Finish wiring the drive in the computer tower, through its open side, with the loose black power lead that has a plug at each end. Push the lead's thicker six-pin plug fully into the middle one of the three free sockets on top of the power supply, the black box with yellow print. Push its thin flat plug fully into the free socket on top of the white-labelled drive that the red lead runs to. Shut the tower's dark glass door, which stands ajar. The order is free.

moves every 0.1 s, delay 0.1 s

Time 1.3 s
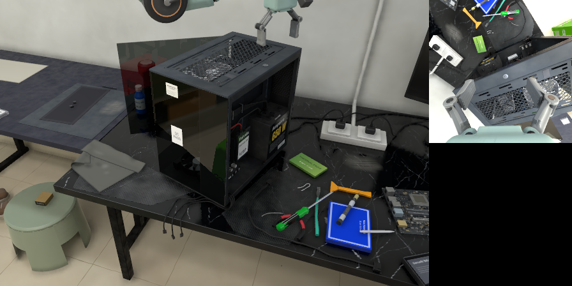C535 R545581481505600499414503449096e474548460

hold
R498501503500501500500
R496502508501502499500
R491503518501504498500
R486504529502506498500
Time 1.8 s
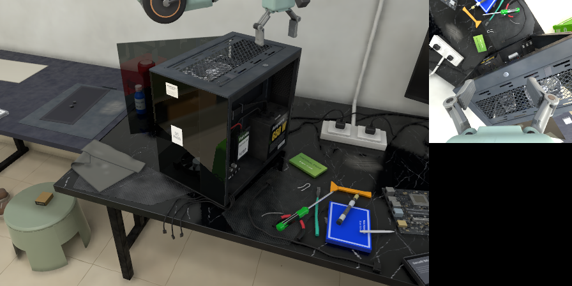C535 R544581483506600499413505451096e473549460

R481506537503508497500
R477507541503509496500
R472507545504510496500
R472506543505510497490
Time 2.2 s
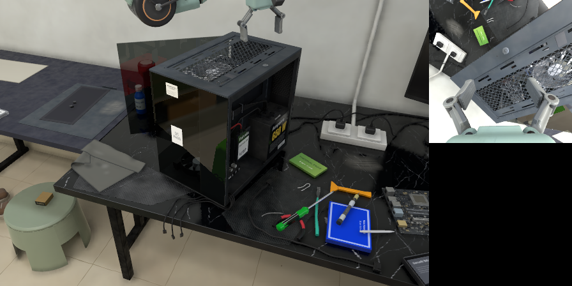C535 R535584500511599502408511463096e466552465

R469506541506509498500
R467506540506509498460
R465506538506510498460
R465505536507510499460
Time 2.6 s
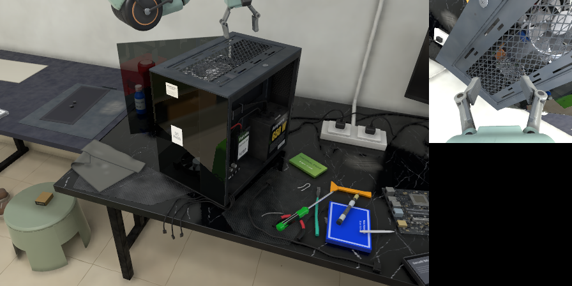C535 R521586518516598508404517478071e457556470

R463505533508509499460
R461504532508509500460
R457504531508510501465
R456503530508510501500
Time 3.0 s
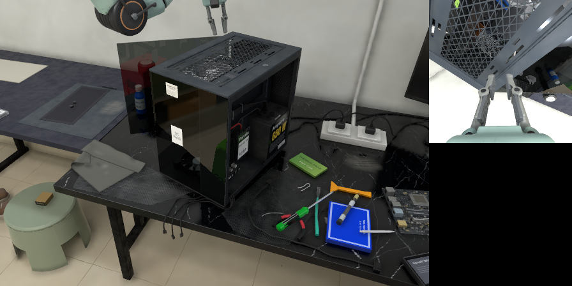C535 R505588532519597516402520494013e447560471

R454503527509510502500
R453502525509509503500
R452502522509509503500
R451501520509510504500
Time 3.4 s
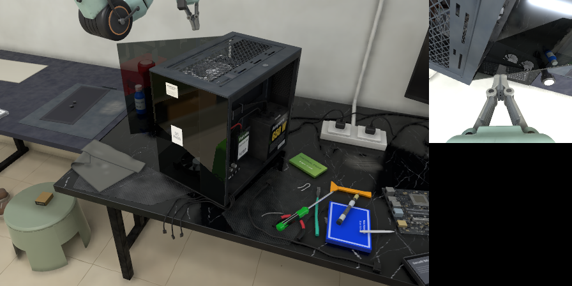C535 R485589543519595524402517511000e437563470

R452500516509509505500
R452500514509509506500
R452504513509508506500
R458508512508507506500
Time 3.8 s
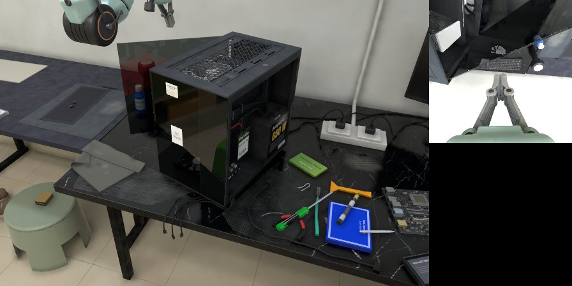C535 R464589550517592534404508527000e429566466

R468517510506505505500
R479528509503503503500
R489534505502502502500
R497532500
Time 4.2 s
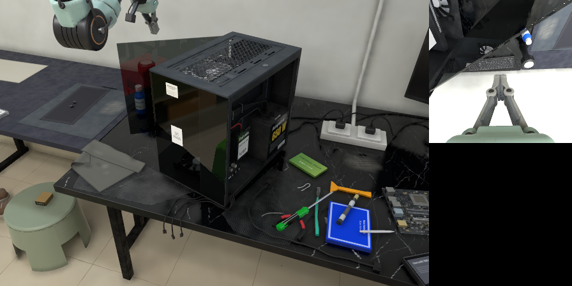C535 R451598554515591539406501534000e424567461

R502525493
R505515487
R506507480500500500500
R506502477500501500500
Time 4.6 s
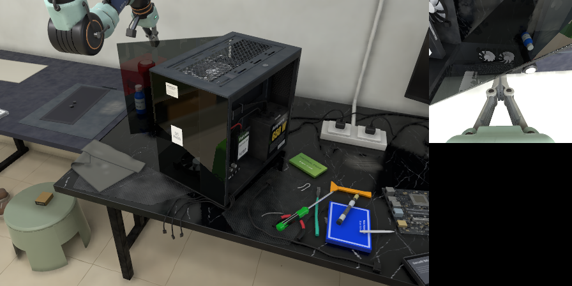C535 R452607551514591540406500535000e423568456

R507501472500503500500
R508501468500505499500
R510501466500507499500
R512500466499508500500
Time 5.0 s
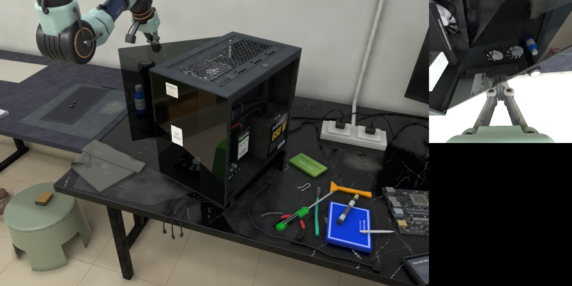C535 R455607538517590539408500539000e421569446

R514500467499508500500
R516501468500509500500
R518501469500510500500
R518500472500509499500
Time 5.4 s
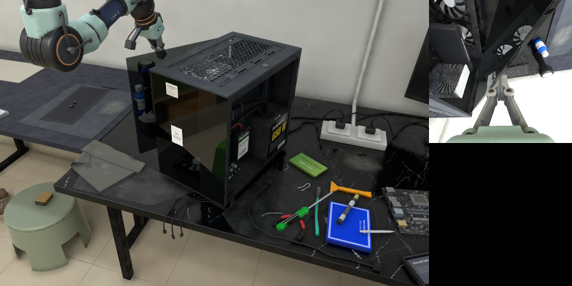C535 R461607524521591537414499551000e416569436

R518500475499508499500
R516501479499508500500
R515499484500507500500
R511497487500506499500
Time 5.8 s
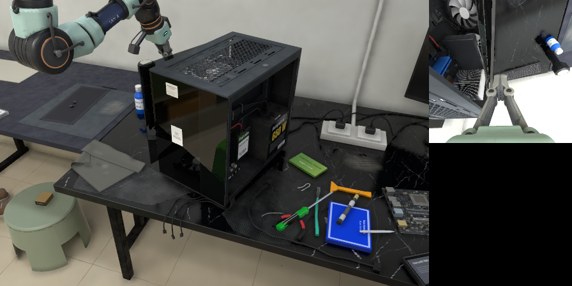C535 R469607514525591534421499561000e412568432

R507493491499504499500
R503488496499503500500
R501480500
R498472502
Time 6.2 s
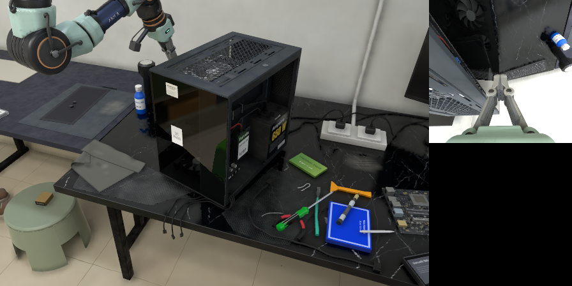C535 R471603511527591532424500565000e411568432

R497468502
R499468502
R500474501
R500482500
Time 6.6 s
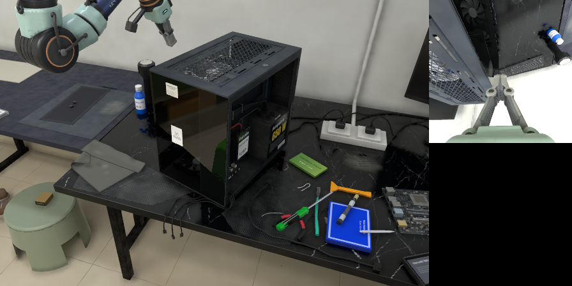C535 R471589511528591532424500565000e415569436

R500490500
hold
R500499501
hold
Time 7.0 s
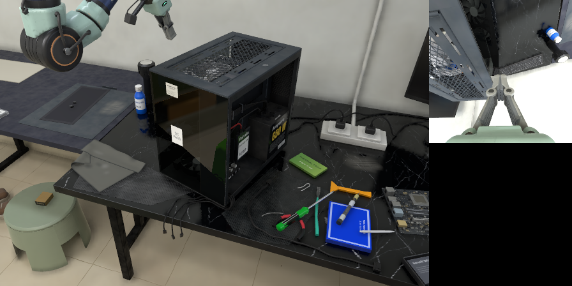C535 R471586511528591532424500565000e415569437

hold
B501499501
B505497505
B511493511
B517490517
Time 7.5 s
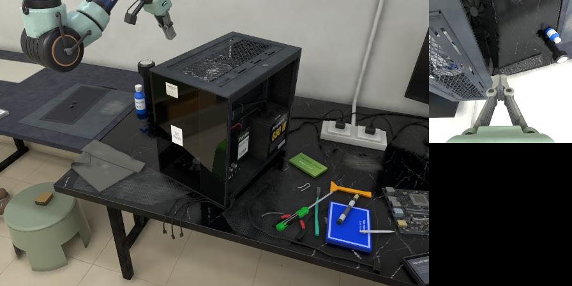C535 R471586511527591532424500565000e416569437

B522486523
B528483528
B532480532
B537478537
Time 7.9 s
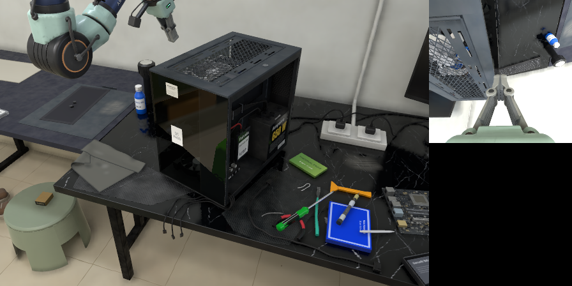C535 R473586505525591534419500559000e423569428

B542475542
B546473546
B549471550
B553470554
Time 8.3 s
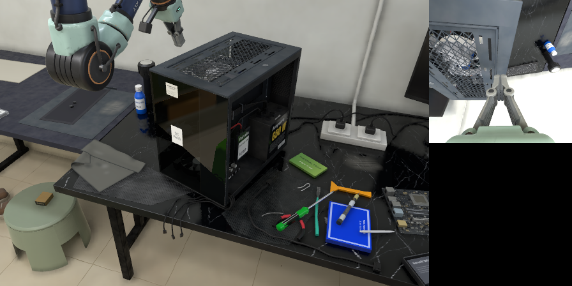C535 R479586495520591537412500548000e438569414

B556468555
R501500500 B559466558
B562465561
B563465563
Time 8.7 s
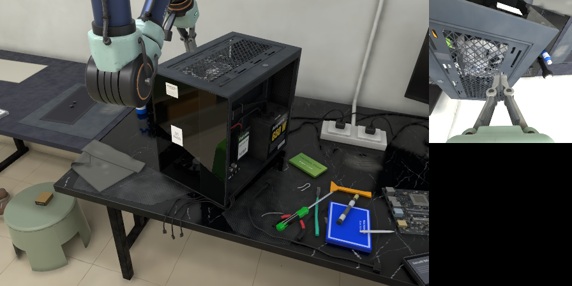C535 R489586484514591540405500533000e462569397

B563464563
B564463565
B565463565
B565464564
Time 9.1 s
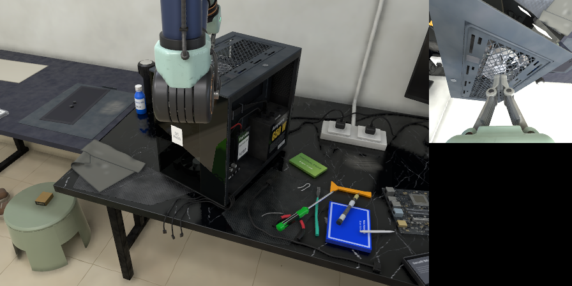C535 R501586473506591542401500514000e491569383

B564464563
B562465561
B560466560
B557468557
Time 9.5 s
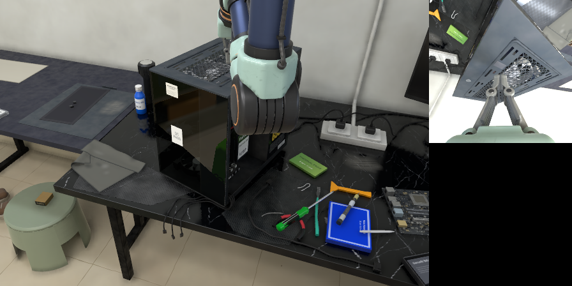C535 R516586466498591542400500495000e523569375

B554469555
B551471551
B548472548
B543474543
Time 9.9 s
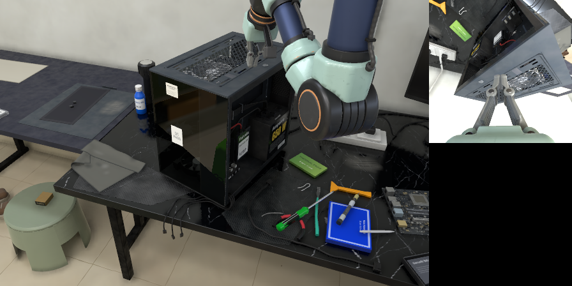C535 R529586462492591541402500479000e551569373

B539476540
B534480535
B530482531
B525485525
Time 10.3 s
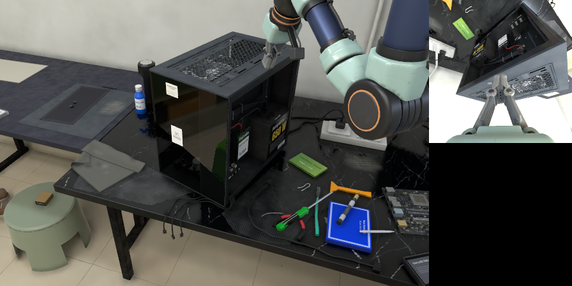C535 R538586460487591540405500468000e572569374

B519488519
B513491514
B508494509
hold
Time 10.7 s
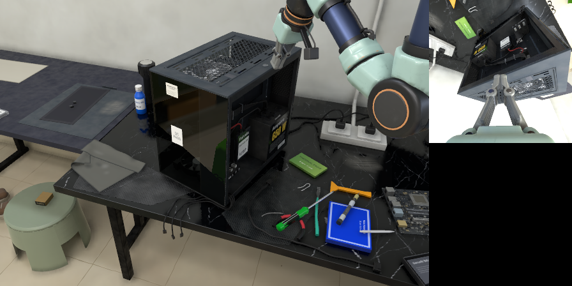C535 R543586459485591539407500463000e582569376

hold
hold
hold
hold
R500502500
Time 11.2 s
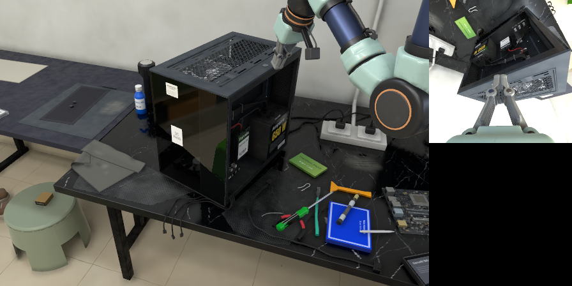C535 R543586459484591539407500463000e583569376

R500507500e500507500
R500514500e500516500
R500521500e500521500
R500526500e501521498
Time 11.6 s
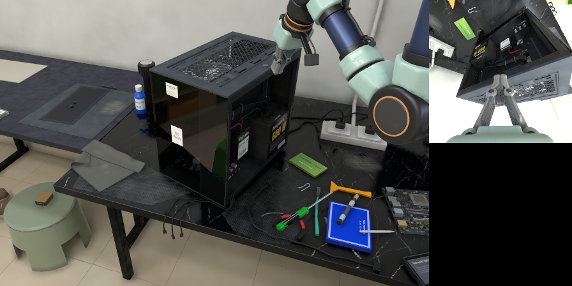C535 R543591459484591539407500463000e583572376

R500525500e501521498
R500523500e501521499
R500521500e500521499
R500520500e500520500
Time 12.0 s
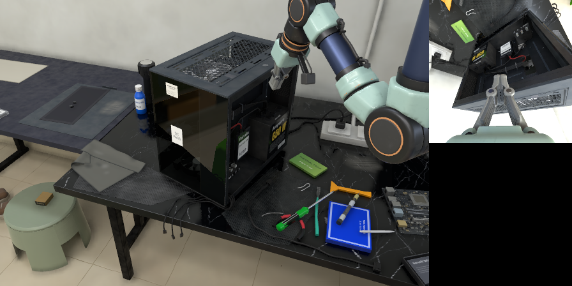C535 R543602459484591539407500463000e584581375

R500520500e500520500
R500519500e500520500
R500519499e500520500
R500519500e500521500
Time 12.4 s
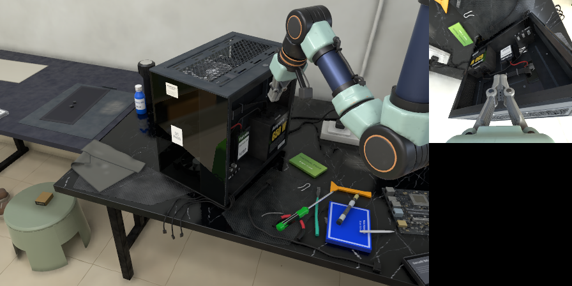C535 R543611459484591539407500463000e584592375

R500520500e500521500
R500518500e499521501
R500513500e498519503
Re499511503
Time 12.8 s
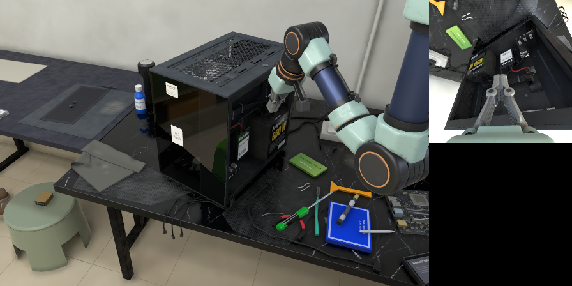C535 R543618459484591539407500463000e583601376

hold
hold
hold
hold
R500505497500499500500
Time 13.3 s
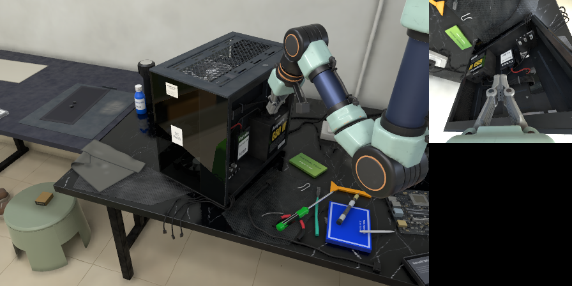C535 R543619459484591539407500463000e583602376

R500510492500497500500
R501519486499495499500
R501526481498493499500
R500534475498491499500
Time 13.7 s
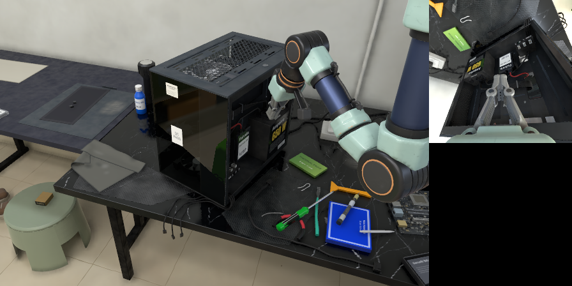C535 R543623456483591538409500459000e586601372

R500538471499490499514
R501540470499490499512
R501540470498489499524
R501541470498489499500
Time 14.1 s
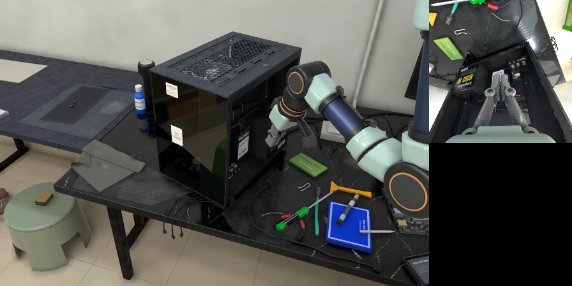C535 R543638445480592533415501447006e593598361

R501541470498489499508
R501541469498489499500
R500540470498489499500
R500541470498489499500
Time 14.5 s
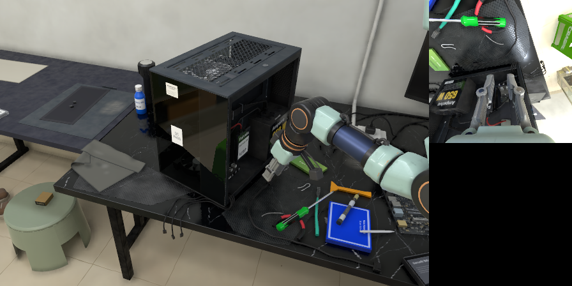C535 R544656432477594527425501434026e600595354

R501538471498490499500
R501535473498490499500
R501530477499491499500
R500521485499494499500
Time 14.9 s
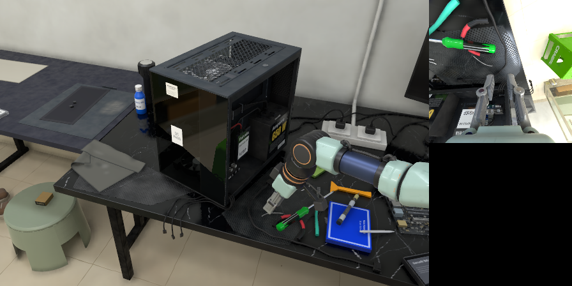C535 R544673419476595521436500423026e606593353

R500513490499497500500
R499505496
R500502498500499500500
R500500500
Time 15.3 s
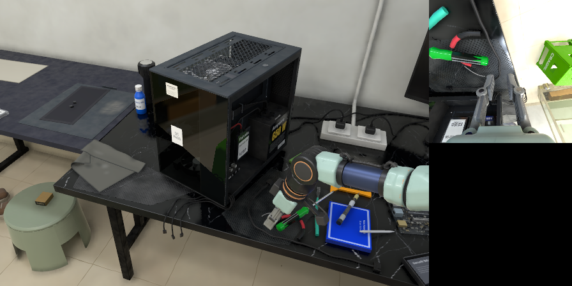C535 R544679415475595519440500420026e608593354

hold
R500500500
R499505501
R498510502500499500500
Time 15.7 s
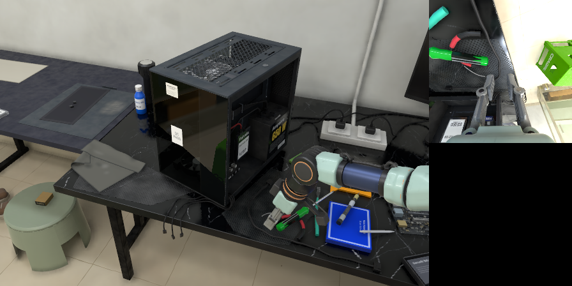C535 R544679415475595519441500419026e608593354

R497516504499498500500
R497521505499498500500
R497521505
R497517503500499500503
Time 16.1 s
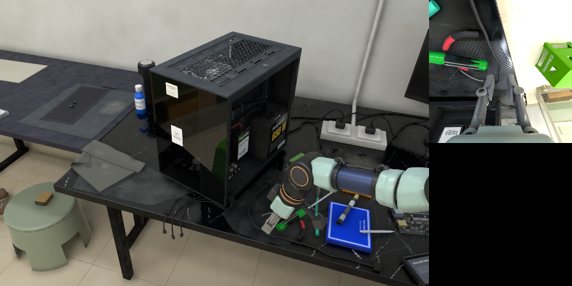C535 R543687417475595517443500418026e603596358

R497513502
R498509501500500500488
R499505501
hold
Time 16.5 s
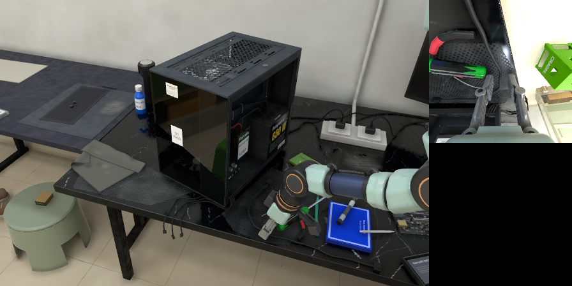C535 R542692417475595517443500418028e601597360

hold
R499501499500500500492
hold
hold
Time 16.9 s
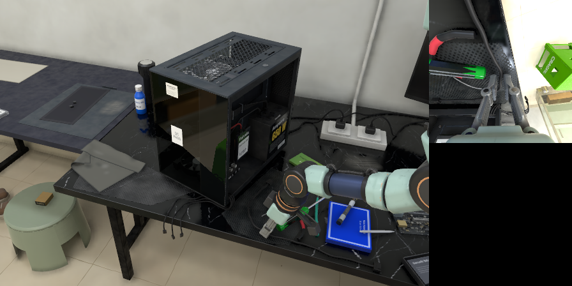C535 R542693418475595517443500418006e601597360

R500500500
hold
hold
hold
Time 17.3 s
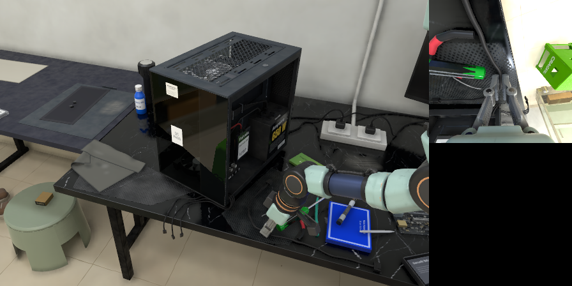C535 R542693418475595517443500418006e601597360

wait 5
R500500500500500500490
hold
hold
hold
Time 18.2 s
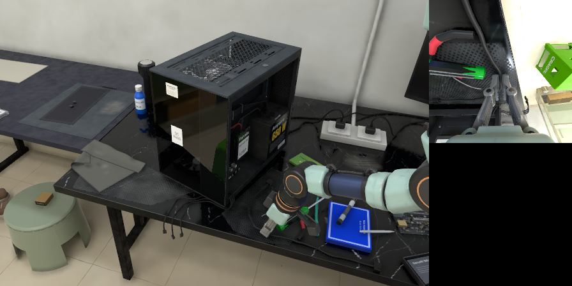C535 R542693418475595517443500418005e601597360

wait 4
R500496500
R499490500500500501500
R498482500
R497475501501501501500
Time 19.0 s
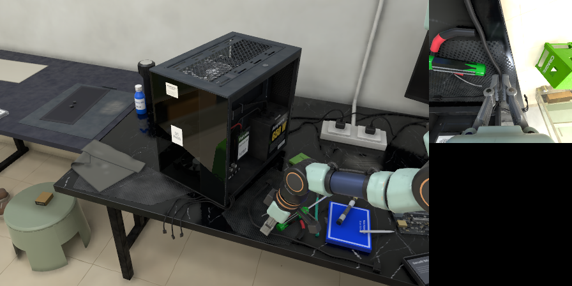C535 R541690418474595517443499418005e601596359

R496467501501501501500
R496459500501501501500
R495456502501502502500
R494455502501502502500
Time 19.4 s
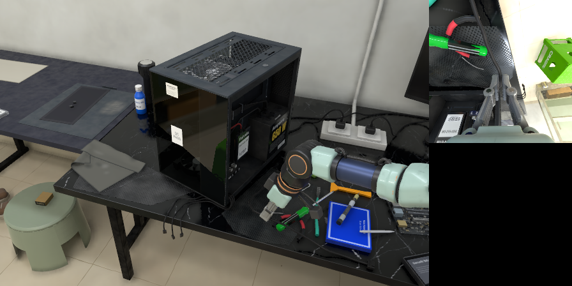C535 R540674418473594519442500419005e606594356

R494455503501503502500
R493455505502504502500
R493455506502505502500
R492454507502506502500
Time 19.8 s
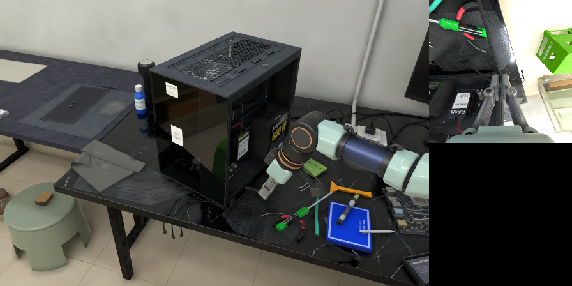C535 R537655419471593523438500422005e610592355

R492456508502507502500
R491456508502507502500
R491460509502508502500
R491463510502510502500
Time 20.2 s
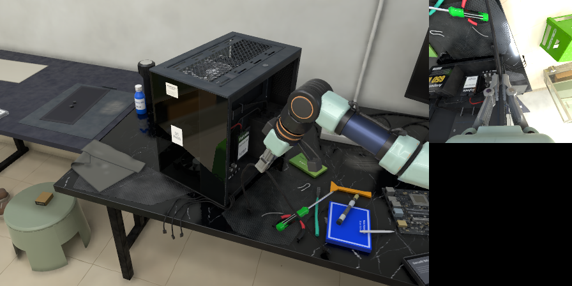C535 R534636422471592528430500428005e610593358

R492467512501513501500
R492471513501516501500
R492477515500518501500
R494483515500518500500
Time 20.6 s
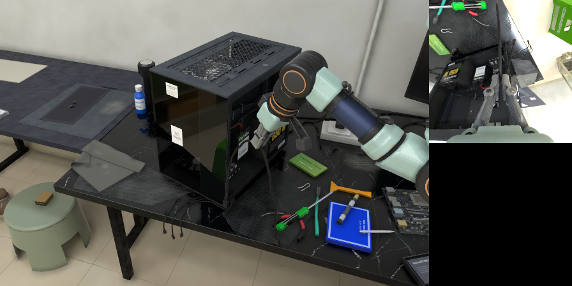C535 R531622427476590535417499444005e604597365

R495486516500519499500
R496490516499519499500
R497494515499519500500
R499497515499518500500
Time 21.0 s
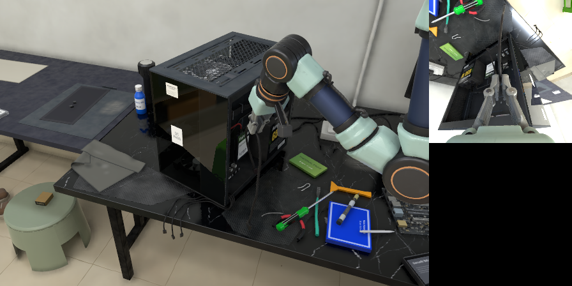C535 R529617434486591539405499469005e594600373

R500499512499515499500
R499499510500512499500
R499499507500509500500
R500500504500505500500
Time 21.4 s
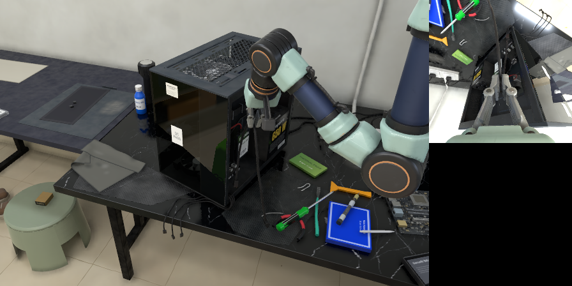C535 R528616439495591541401500490005e587602378

R500500502500502500500
hold
hold
hold
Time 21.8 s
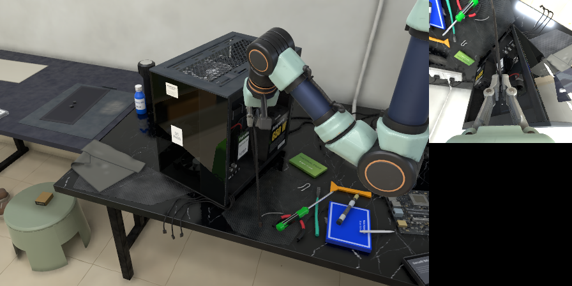C535 R529616440497591541400500493005e585602379

hold
hold
hold
hold
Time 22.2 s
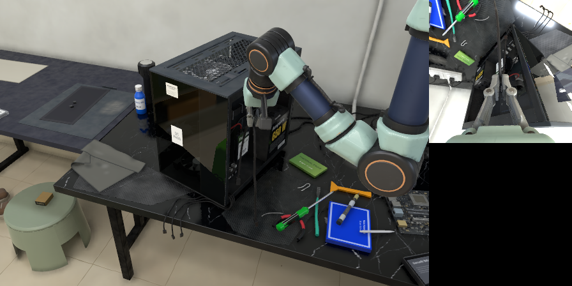C535 R529616440497591541400499493005e585602379

hold
hold
hold
hold
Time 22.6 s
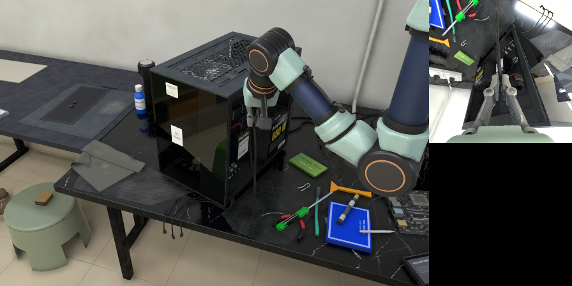C535 R529616440497591541400499493005e585602379

hold
hold
hold
hold
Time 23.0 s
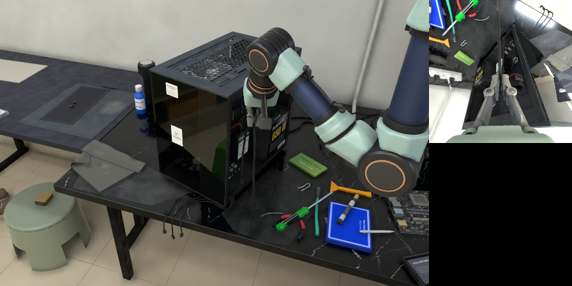C535 R529616440497591541400499493005e585602379

hold
hold
hold
hold
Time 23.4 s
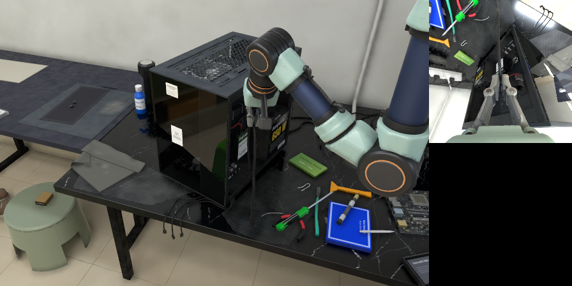C535 R529616440497591541400499493005e585602379

hold
hold
hold
hold
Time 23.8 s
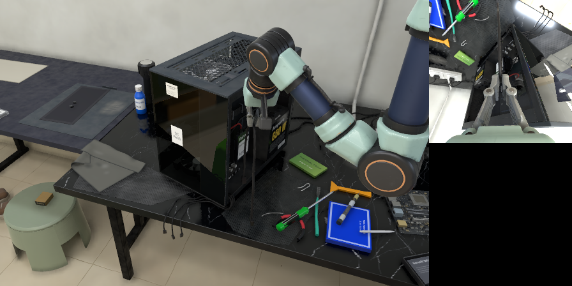C535 R529616440497591541400499493005e585602379

hold
hold
hold
hold
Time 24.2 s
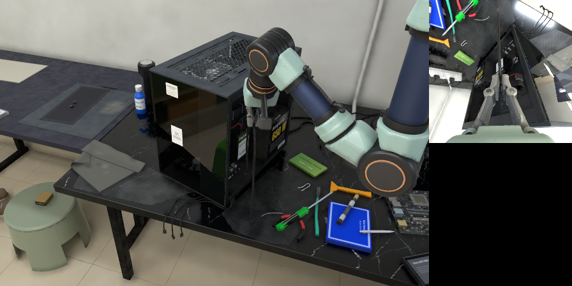C535 R529616440497591541400499493005e585602379

hold
hold
hold
hold
